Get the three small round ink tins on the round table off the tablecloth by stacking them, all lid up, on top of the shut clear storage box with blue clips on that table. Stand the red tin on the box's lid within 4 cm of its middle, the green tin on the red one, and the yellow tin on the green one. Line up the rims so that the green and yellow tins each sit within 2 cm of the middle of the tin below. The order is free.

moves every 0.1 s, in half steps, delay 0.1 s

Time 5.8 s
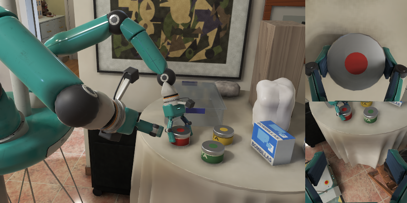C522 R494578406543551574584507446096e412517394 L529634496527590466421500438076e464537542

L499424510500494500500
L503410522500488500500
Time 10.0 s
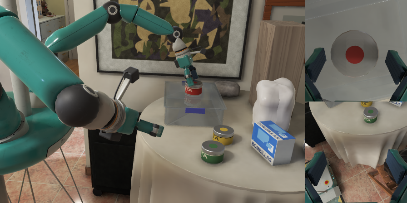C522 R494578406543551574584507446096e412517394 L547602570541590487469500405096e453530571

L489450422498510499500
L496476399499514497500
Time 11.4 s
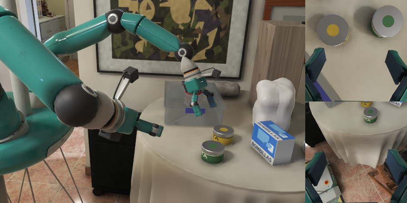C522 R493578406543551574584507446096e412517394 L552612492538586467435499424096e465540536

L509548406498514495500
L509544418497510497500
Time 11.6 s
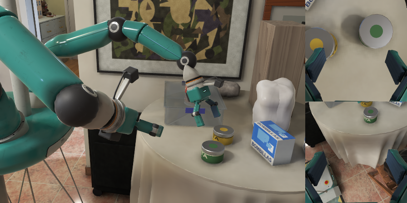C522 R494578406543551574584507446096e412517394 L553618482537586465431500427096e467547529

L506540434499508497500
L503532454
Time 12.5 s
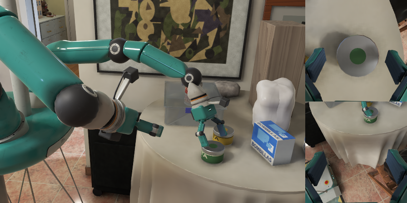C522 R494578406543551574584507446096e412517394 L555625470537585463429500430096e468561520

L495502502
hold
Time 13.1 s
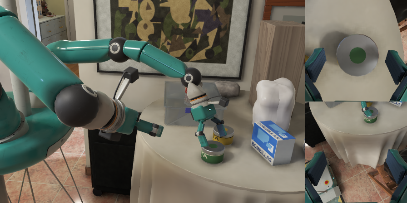C522 R494578406543551574584507446096e412517394 L555626470537585463429500430096e468560520

L495532496
L495544496
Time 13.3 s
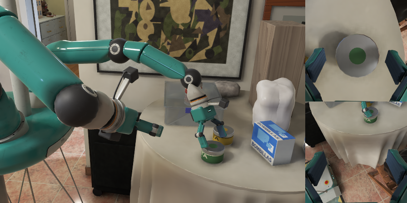C522 R494578406543551574584507446096e412517394 L555629470537585463429500430096e469563519

L496546499500500500460
L496540501500500500460
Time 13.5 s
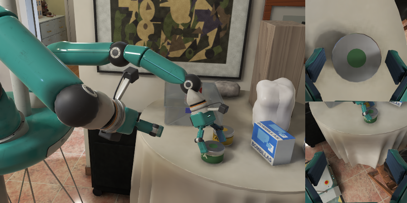C522 R494578406543551574584507446096e412517394 L555634469537585463429500430096e469566519

L497524501498500499460
L496512501498500499460
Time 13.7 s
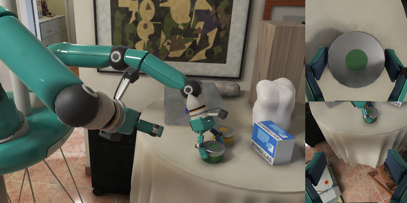C522 R494578406543551574584507446096e412517394 L555637469537585463429500430077e469569519

L495504502500500500460
L495504502500500500490
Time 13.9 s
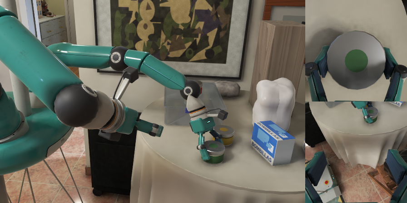C522 R493578406543551574584507446096e412517394 L555637469537585462429500430077e469569519

L496504501500500500490
L496506501500500500490
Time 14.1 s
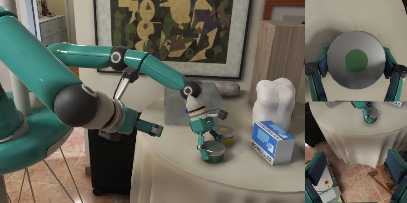C522 R494578406543551574584507446096e412517394 L555637469537585462429500430077e469569519

hold
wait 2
L495488502
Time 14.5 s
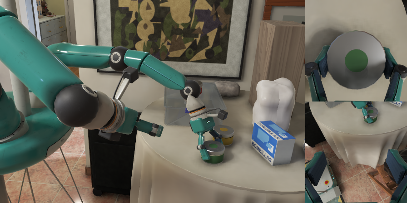C522 R494578406543551574584507446096e412517394 L555637469537585462429500430076e469569519

L496468507
L497440520500498500500
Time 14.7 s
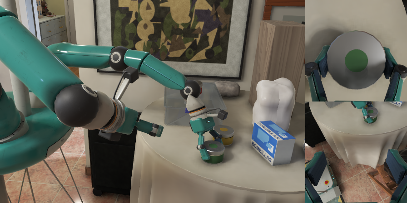C522 R494578406543551574584507446096e412517394 L555636470537585462429500430076e469566520

L493428540500496500500
L491424563500490500500
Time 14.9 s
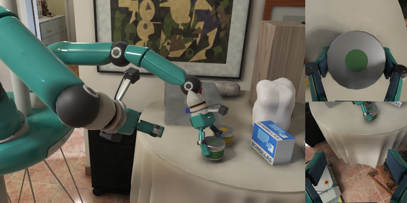C522 R494578406543551574584507446096e412516394 L555629472537585463429500429076e469557523

L492428580500486500500
L493434588500486500500
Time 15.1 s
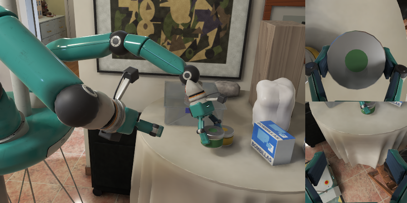C522 R493578406543551574584507446096e412517394 L554621480539585464433500426076e467548529

L493442595500486500500
L493448599502484501500
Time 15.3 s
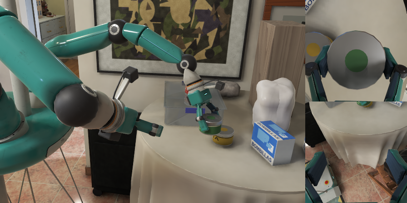C522 R493578406543551574584507446096e412517394 L554615487541585466435500424076e466544532

L493450601502484501500
L493452601500486500500
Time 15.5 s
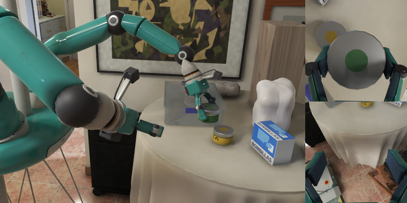C522 R494578406543551574584507446096e412517394 L553608500543585469441500419076e462534542

L494456604500484500500
L493462606499484502500
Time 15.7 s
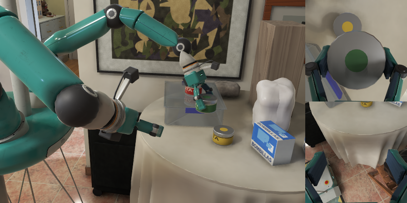C522 R493578406543551574584507446096e412517394 L552603511545585471446500416076e460530548

L493466606499484502500
L493470607500486500500
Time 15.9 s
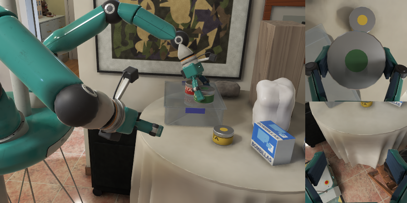C522 R494578406543551574584507446096e412517394 L552599523546585474451500413076e457527554

L493472607503486499500
L492474609502484501500
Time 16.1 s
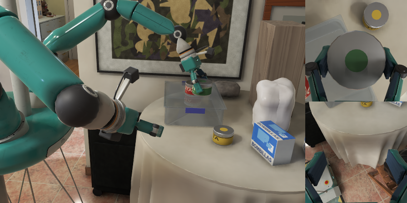C522 R494578406543551574584507446096e412517394 L551596534547585476456500410076e454525559

L490480609500484500500
L493488607500486500500
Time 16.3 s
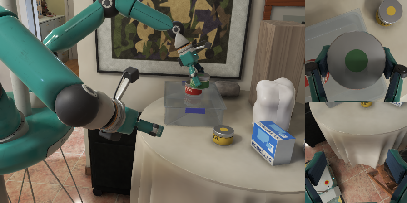C522 R494578406543551574584507446096e412517394 L550593546548585480461500408076e452524564

L495496602500488500500
L494508587500490500500
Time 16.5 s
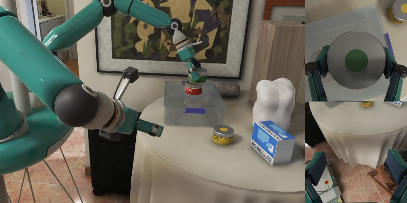C522 R494578406543551574584507446096e412517394 L550592558549585482466500406076e451525568

L494518568
L495524540
